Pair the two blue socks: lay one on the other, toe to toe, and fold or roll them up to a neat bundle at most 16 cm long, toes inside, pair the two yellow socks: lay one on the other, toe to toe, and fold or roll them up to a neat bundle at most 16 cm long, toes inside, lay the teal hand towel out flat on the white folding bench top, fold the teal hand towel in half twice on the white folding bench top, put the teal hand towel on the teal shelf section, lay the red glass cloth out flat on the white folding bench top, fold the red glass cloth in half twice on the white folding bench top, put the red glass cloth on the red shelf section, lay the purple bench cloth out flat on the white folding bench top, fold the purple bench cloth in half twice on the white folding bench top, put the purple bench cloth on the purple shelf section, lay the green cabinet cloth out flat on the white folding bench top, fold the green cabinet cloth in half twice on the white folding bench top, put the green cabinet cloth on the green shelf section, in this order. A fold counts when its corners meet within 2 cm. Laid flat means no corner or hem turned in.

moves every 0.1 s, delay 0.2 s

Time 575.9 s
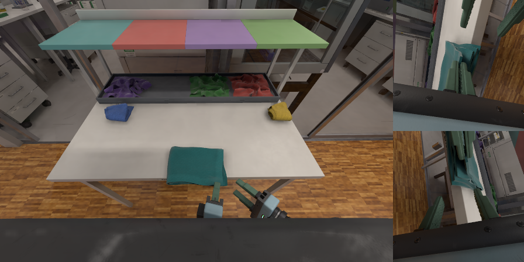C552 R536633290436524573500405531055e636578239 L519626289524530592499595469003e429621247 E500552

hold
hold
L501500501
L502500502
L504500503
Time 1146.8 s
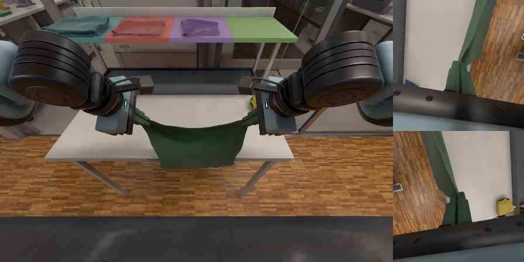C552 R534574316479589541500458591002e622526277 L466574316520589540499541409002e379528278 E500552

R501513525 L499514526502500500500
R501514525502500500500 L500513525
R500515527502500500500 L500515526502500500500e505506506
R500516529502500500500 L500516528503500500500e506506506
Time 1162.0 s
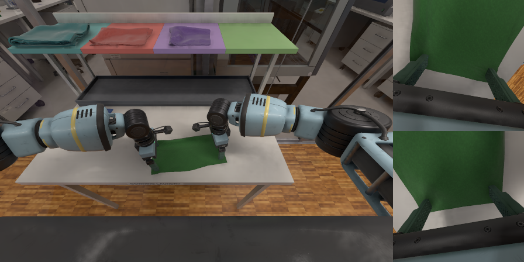C552 R524636335508600501481500598106e585562298 L458636322506600501518500402106e389560286 E500552

R500503517501492498500 L505504497499492499500
R499503516501492498500 L505503496500492498500
R499502515501492498500 L505503495500492498500
R499502516501492498500 L506503495499491498500
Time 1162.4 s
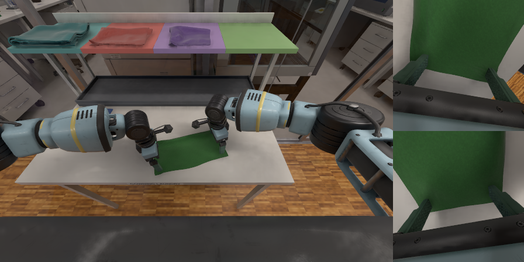C552 R524636341510599503470500596106e581560299 L460636321507600502529500404106e389560286 E500552

R499502516501491498500 L507503495500491498500
R499503515501491498500 L507503494500491499500
R498503514501491498500 L507503494500491499500
R497503514502491498500 L508503494500491498500
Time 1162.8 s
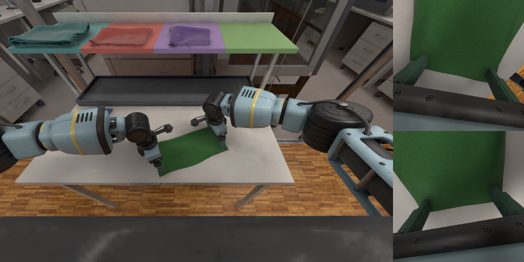C552 R523636348513599505459500591106e576560300 L463635319509599504540500409106e389561286 E500552

R496503514502491498500 L508503495500491498500
R497503514501491498500 L509503495500491498500
R496503514502490498500 L509503494500491498500
R496503513502490498500 L509503493500491499500
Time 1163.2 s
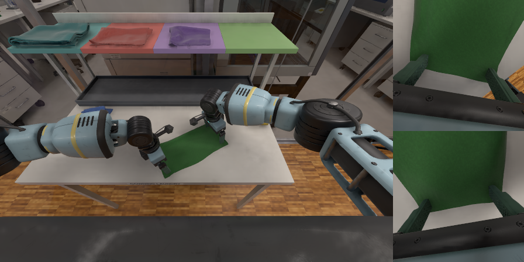C552 R522636353515599509447500585106e571560301 L466635317511599506552500415106e389563286 E500552

R496502513502491498500 L510503493500490499500
R496503513502491498500 L510503494500490498500
R495503512502490498500 L510503495501491498500e505503502
R494503511502490498500 L511503494501491499500
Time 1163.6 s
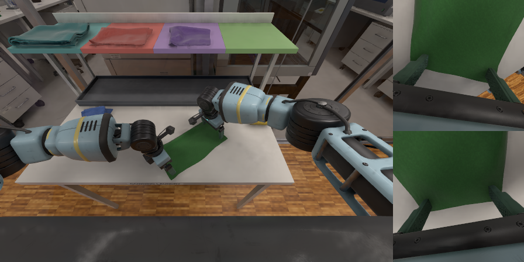C552 R520636359516598513436500577106e566560301 L469635315511599509563500423106e391565286 E500552

R493503510502490499500 L512503494500490499500
R493503510502490499500 L511503494500490498500
R494503509502491499500 L511503494501490498500
R493503508502491499500 L512503493501491499500
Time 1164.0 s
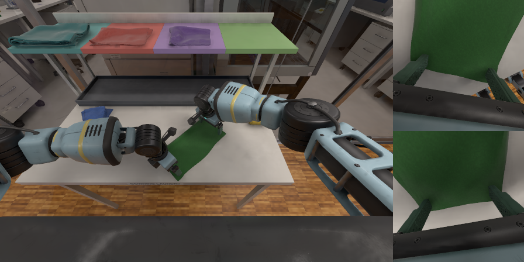C552 R518636363516597518426500567106e561560301 L474635313512599512574500432106e394566288 E500552

R494503507502490499500 L513503493501491499500
R493503506502490499500 L512503494501491499500
R493503506502491499500 L512503494501490499500
R492503505502491499500 L511503494501491499500
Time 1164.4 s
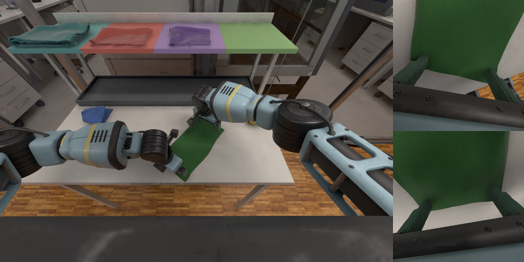C552 R515636367515596522417500556106e558561301 L478635311511598516582500443106e397569289 E500552

R493503505502491499500 L512503494501491499500
R492503504502491499500e496498500 L512503494501491499500
R492503504502491499500 L512502495501491499500
R492503503502491500500 L512503496501492499500e513505504
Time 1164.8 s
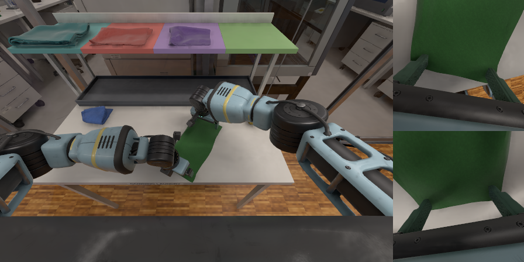C552 R512635369514595527411500545106e556561301 L483635308510598520589500455106e401572290 E500552

R492504503501491500500 L512503496501492499500
R493504503501492499500 L511503496501492500500
R492504502502492500500 L511502496501492500500
R493503501502492500500 L511502497501492499500
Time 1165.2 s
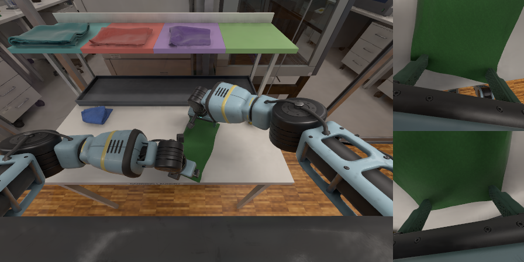C552 R509635370511594531406500533106e555560301 L488635306508597523594500466106e407574291 E500552

R493503501501492500500 L511502497501492499500
R493503501501492500500 L510502497501493500500
R493503501502493500500 L510502498501493500500
R494503501502493500500 L510502498500493500500
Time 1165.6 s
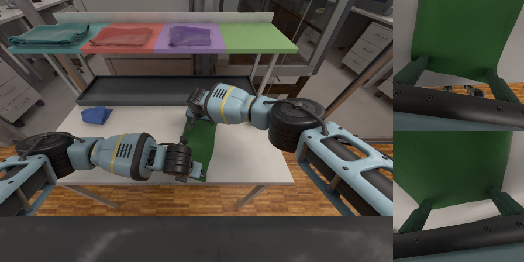C552 R506635371508593535403500522106e555560301 L493635305506596526597500477106e412577292 E500552

R494503500501493500500 L509502498500493500500
R494503499501494500500 L509502498501494500500
R494504499501495500500 L508502498501495500500
R495504499501495500500 L507502498501495500500
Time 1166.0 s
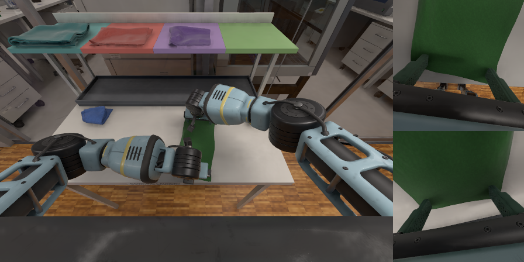C552 R504635371505592538401500512106e555560301 L497635304504596527599500487106e418580293 E500552

R495504499501494500500 L507502499501495500500
R495503499501495500500 L507502499501495500500
R496503499500496500500 L506503499500496500500
R497503499500497500500
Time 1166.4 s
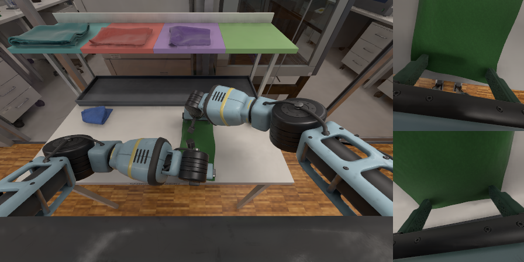C552 R502635371502592540400500505106e556560301 L500635303502596529600500495106e422581293 E500552

L501503500500499500500
hold
hold
R499501499499500500497 L500500500499500500497
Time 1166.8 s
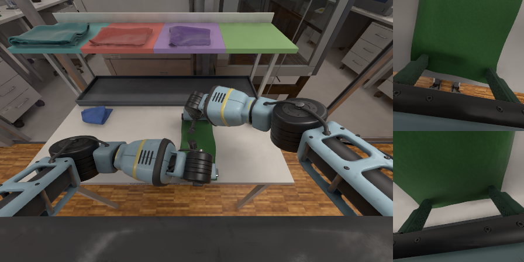C552 R501635371501591541400500501106e556560301 L501635303501595530600500498106e425582293 E500552

R499499499 L500498499e500496502
R499494500 L500493500
R500489500500500500497 L500489500500500500497
R500488500 L500488500
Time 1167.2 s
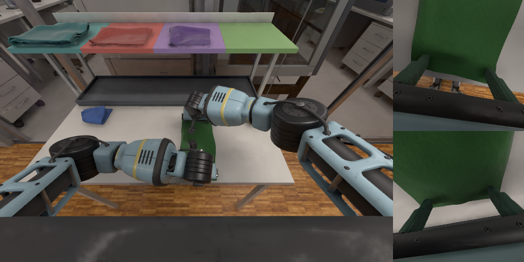C552 R500635370501591540400500501103e556560301 L502635302500596529600500498103e425582293 E500552

R500489499 L500488500
R501490499 L500490500
R502491500500501501494 L499491501500501500494
R504493498500503502500 L497493501500503501500
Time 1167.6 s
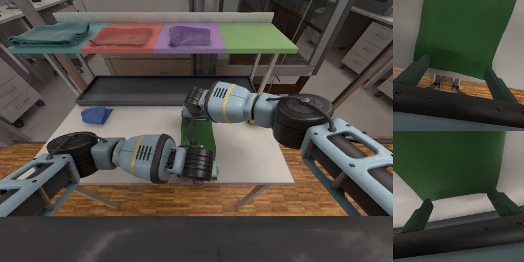C552 R500630370501591541400500501100e557557302 L502630303501596529600500498100e425579294 E500552

R507493494500506502496e511491502 L495494502500506503496
R511493492499509503500 L494494503500509504500
R514494491499511504496 L492494505501511504496
R516495488499513505500 L490495506501513505500
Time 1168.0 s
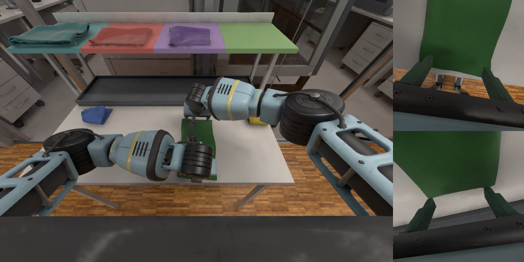C552 R502627369501591541400498506090e561554302 L500626303500596529600502494090e424577295 E500552

R517494487499515506496 L489494507500515506495e490484504
R518494486499517507500 L488494507500517506500e489483504
R518495485499518507495 L488495508500518506496e488485502
R517497484499517507500 L488496509501518506500e488487501
